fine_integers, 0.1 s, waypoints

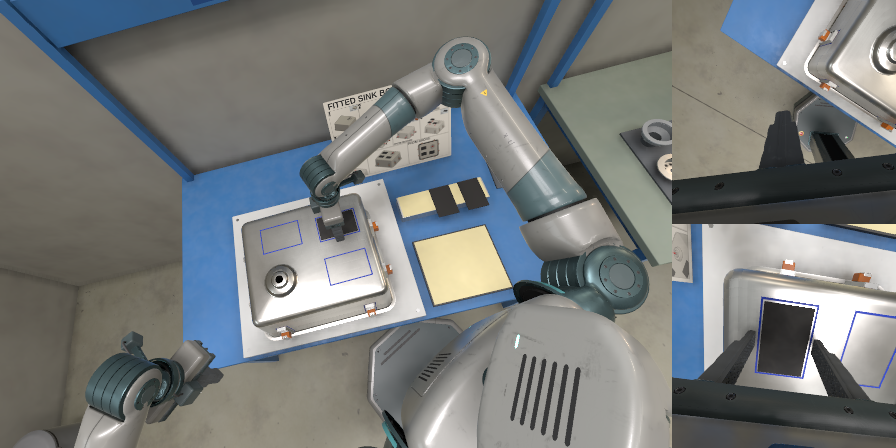R 549 -39 186, 0 0 -100, -90 44 0, 84. L 400 401 308, 0 0 -100, 24 -97 0, 0. Base. Camera 199 104 1018, 38 -15 -91, -63 -77 -13
54854,-3890,18628,-16631,26636,-42,8444,39955,40099,30841,31178,3782,13,0,0,0,0

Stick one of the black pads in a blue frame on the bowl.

54836,-3839,18518,-16660,26686,57,9220,39945,40050,30854,31152,3756,-109,0,1,75,-4
